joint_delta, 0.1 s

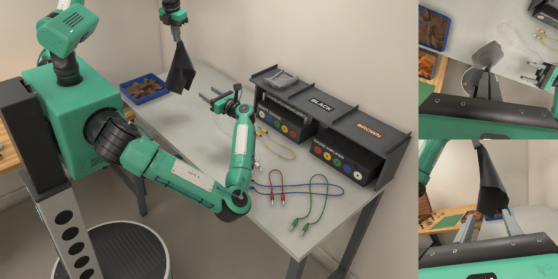R joints 45 44 -46 104 143 -51 -72, 553 -77 1099, -7 100 5, 100 7 -1, 56. L joints 142 26 -116 97 129 -84 70, 535 97 1273, 12 1 -99, 19 -98 2, 2. Torso joints 643. Base. Camera -231 -1060 1891, 48 60 -64, 78 -63 0

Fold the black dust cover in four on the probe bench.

R466472513505496545474496 L499515522496488486425498 B500500500
